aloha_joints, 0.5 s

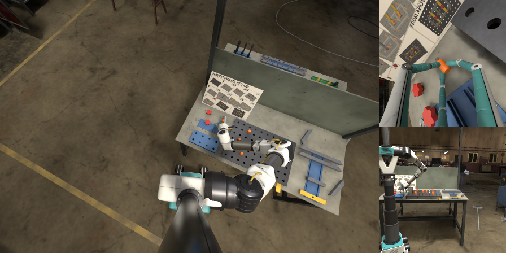R joints 55 46 -118 99 -12 -60 -58, 579 -232 841, 73 -11 -67, -66 10 -74, 19, tips 0 -13 198, 16 8 199, -15 8 199. Torso joints 542. Base. Camera 30 -3 2040, 36 4 -93, 11 -99 0
[0.952, 0.810, -2.051, 1.727, -0.218, -1.053, -1.009, 0.11, 0.000, -0.013, 0.198, 0.016, 0.008, 0.199, -0.015, 0.008, 0.199, 0.542, 0.000, 0.000, 0.000]

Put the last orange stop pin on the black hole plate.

[1.082, 0.899, -2.036, 1.937, 0.024, -1.082, -1.189, 0.02, 0.000, 0.001, 0.193, -0.011, -0.004, 0.188, 0.012, -0.002, 0.188, 0.542, 0.000, 0.000, 0.000]
